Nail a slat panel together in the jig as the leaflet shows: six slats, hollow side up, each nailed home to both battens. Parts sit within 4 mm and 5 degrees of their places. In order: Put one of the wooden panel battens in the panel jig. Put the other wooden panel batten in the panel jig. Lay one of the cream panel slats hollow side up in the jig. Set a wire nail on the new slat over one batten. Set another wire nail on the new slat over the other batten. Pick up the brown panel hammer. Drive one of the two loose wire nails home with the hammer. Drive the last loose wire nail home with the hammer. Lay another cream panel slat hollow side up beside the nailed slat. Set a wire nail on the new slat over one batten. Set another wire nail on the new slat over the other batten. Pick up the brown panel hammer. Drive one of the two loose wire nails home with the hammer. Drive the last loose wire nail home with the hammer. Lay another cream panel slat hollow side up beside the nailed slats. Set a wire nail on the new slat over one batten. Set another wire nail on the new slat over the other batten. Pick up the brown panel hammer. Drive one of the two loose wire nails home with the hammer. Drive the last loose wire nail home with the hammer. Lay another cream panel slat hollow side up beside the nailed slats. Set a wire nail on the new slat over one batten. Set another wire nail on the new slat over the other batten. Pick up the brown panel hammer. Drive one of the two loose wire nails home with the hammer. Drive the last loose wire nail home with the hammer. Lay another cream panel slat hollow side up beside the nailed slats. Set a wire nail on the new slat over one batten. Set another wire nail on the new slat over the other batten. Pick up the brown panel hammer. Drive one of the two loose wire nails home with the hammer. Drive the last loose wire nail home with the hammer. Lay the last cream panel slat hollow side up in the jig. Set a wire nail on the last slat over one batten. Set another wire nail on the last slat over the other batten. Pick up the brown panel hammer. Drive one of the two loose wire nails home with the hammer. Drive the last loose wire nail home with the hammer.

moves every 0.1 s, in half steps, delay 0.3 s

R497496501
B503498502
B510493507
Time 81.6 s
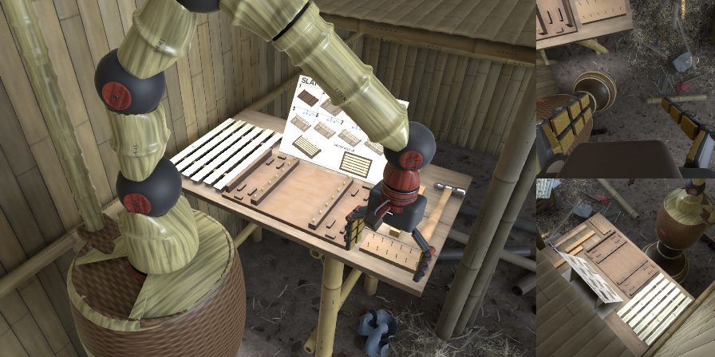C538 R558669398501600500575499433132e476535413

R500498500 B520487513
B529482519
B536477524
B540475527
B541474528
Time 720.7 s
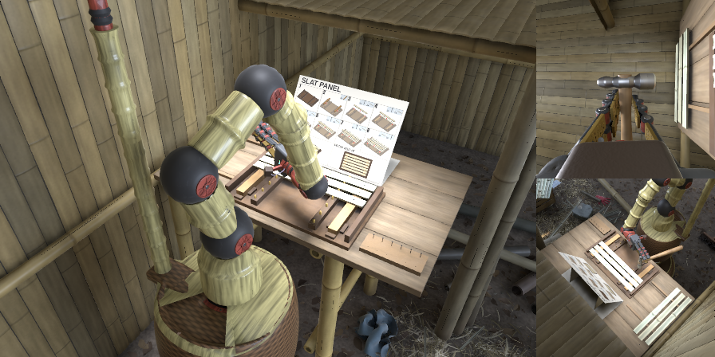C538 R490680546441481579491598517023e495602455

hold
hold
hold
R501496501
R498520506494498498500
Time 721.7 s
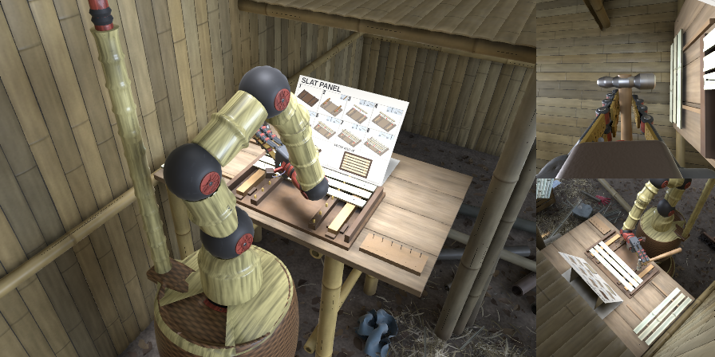C538 R490691549440490579496599510023e499605459

R483630507475500480500
R496548507496500499500
R513364485525500520500
R502448486503500503500
R483626504476498482500
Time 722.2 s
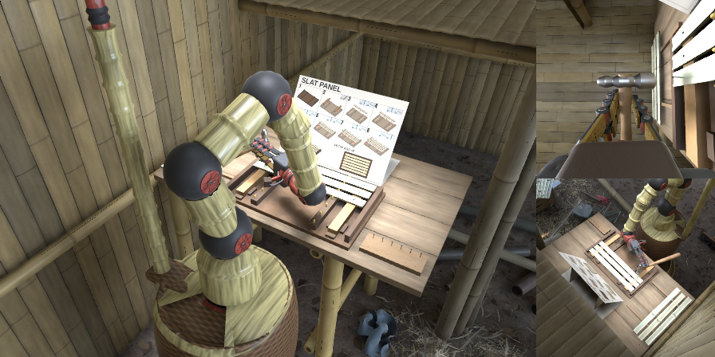C538 R489697548440496580500600505023e500609462

R496544504497498500500
R515364486527500521500
R502448489503500503500
R482626503475500480500
R495542503496500499500e512528516
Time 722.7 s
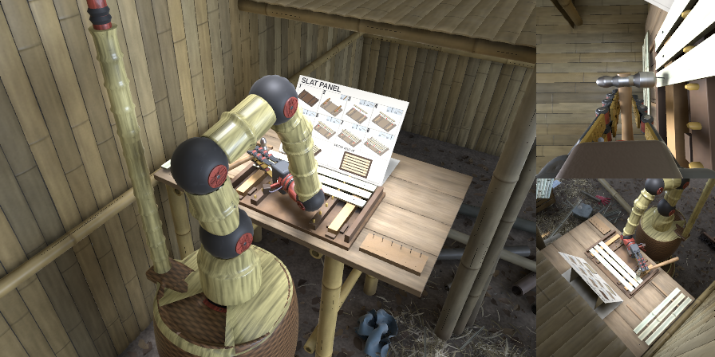C538 R488707550440500580502600502024e502611464

R516362485525500520500
R503448487504500501500
R485626505476500479500
R496542504497500500500
R513362485525500522500
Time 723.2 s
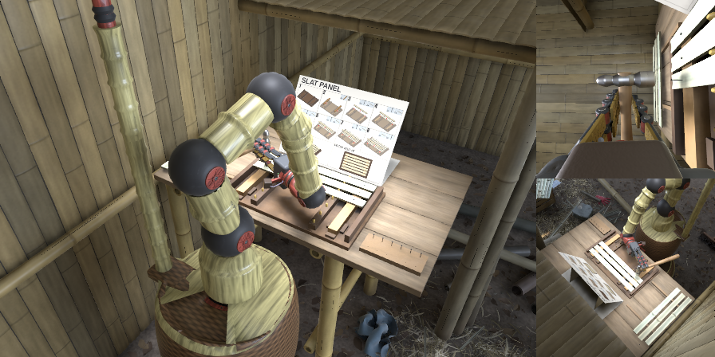C538 R490693549441490580495599509023e498606459

R502448486503500503500
R483626504476498479500
R496544504496500499500
R517340483530500524500
R514312469531500522500
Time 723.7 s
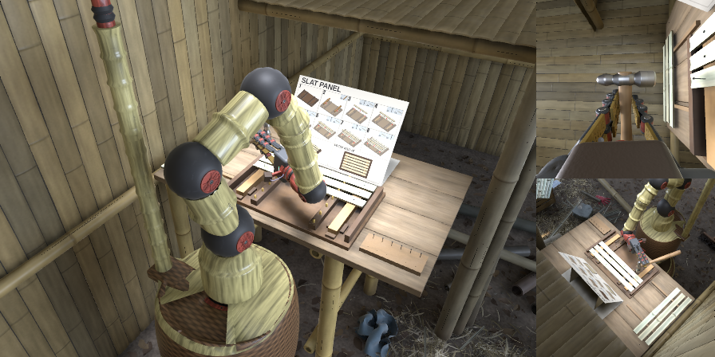C538 R490690548441488580495599511023e498605458

R500410476
hold
hold
hold
hold
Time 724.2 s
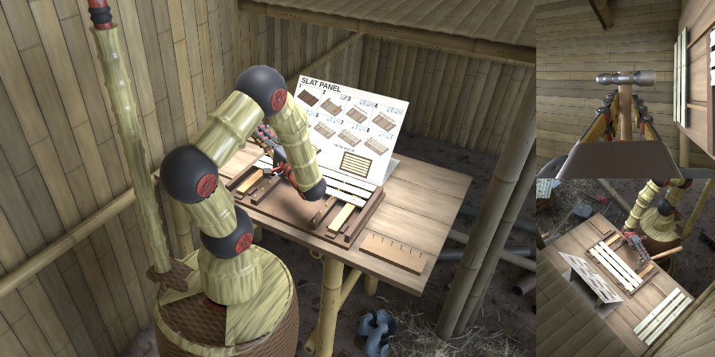C538 R489681545442481579491598517023e496602456

hold
hold
hold
R500496500499498499500
R496518504493498493500
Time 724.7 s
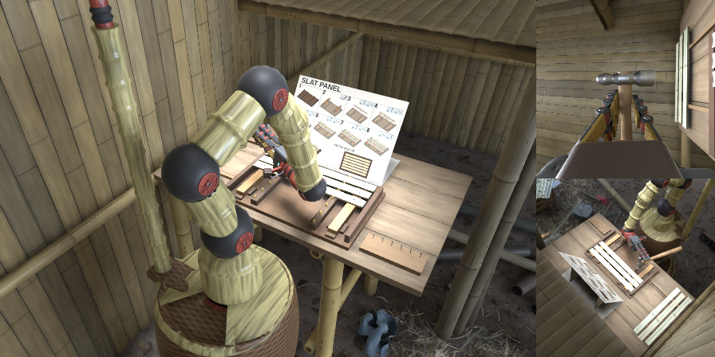C538 R490682546441480579490598517023e496603456

R490630518473500479500
R484708524460502470500
R496552504490502494500e505522510
R512358481524502518500
R502448486503500503500
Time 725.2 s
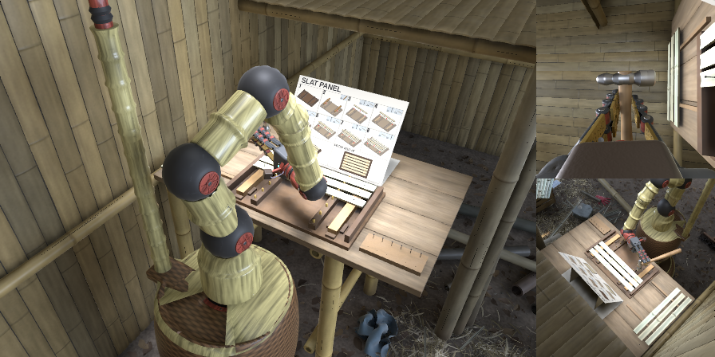C538 R489692548440492579498600509023e498605459

R486630507475500480500
R499546507496500499500
R515362486527500521500
R503446487504500504500
R485626502475500480500
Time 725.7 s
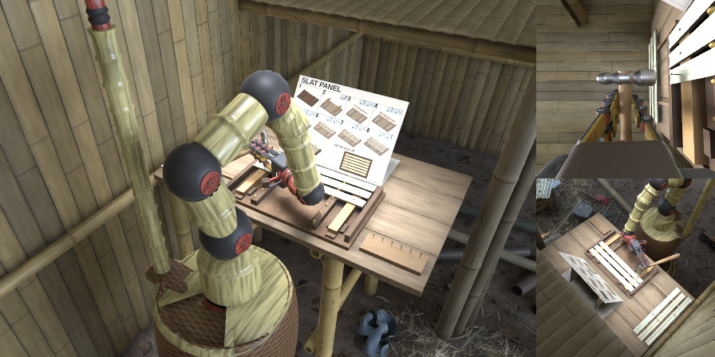C538 R488699548440499580502600503023e500609462

R496544504496500499500
R513362488527500521500
R502448489504500504500
R486626504475498480500
R497542503496500499500e512528516
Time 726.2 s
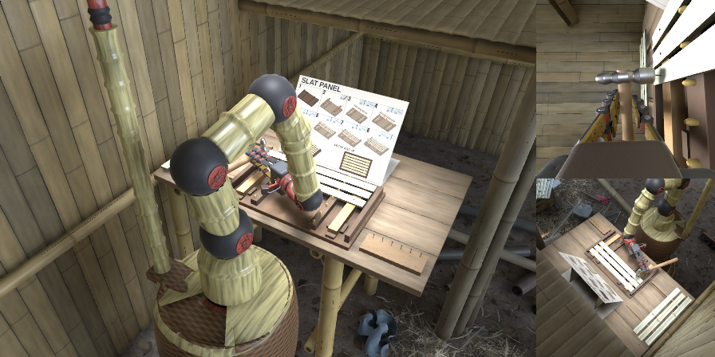C538 R487708550440502580504600500024e501610463

R515360486525500520500
R502446489503500503500
R485626502476500479500
R496544504496500499500
R513362485525500520500
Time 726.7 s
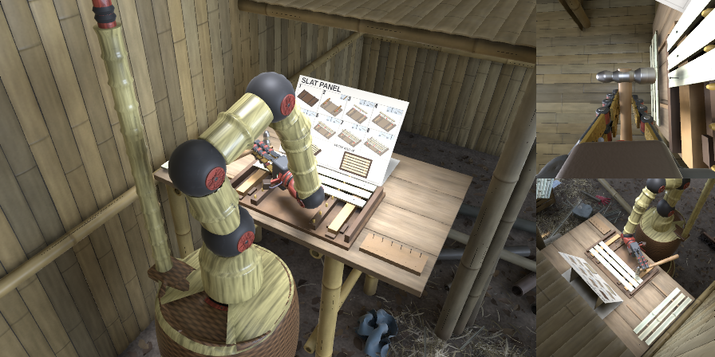C538 R489695549441492580497600508023e498606459

R502448489503500503500
R486626504476500479500
R496544504496500499500
R515362486525500520500
R502448489503500503500
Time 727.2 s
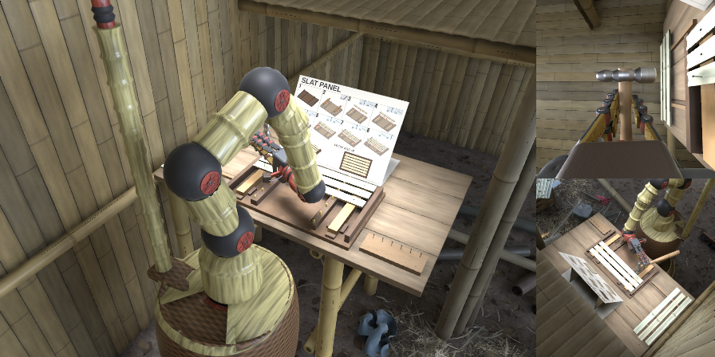C538 R489691548441491580497600509023e497605458

R486628504475498480500
R496544504496500499500e513530519
R515362486525500520500
R502448489503500503500
R485628502475498480500
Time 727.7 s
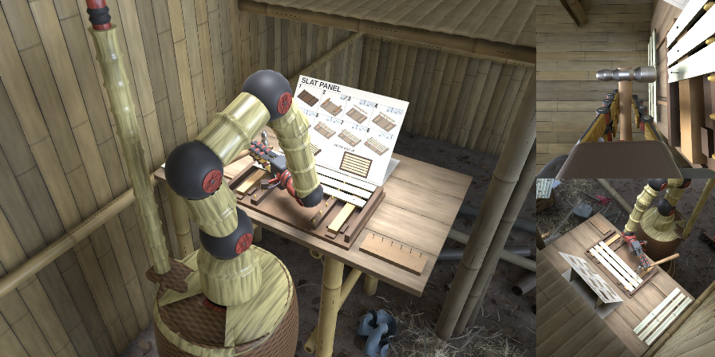C538 R486706548440502580504600500023e501609463

R496546504496500499500
R513364488525500520500
R502448489503500503500
R485626502476500479500
R497544503497500497500
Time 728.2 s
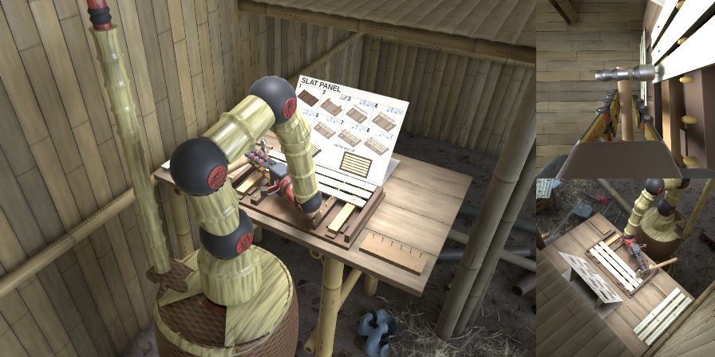C538 R487707549440498580501600503023e501611463

R513364488525500520500
R504450490503500503500
R486628504476500479500
R496544504496500499500e513532519
R515340484530500524500
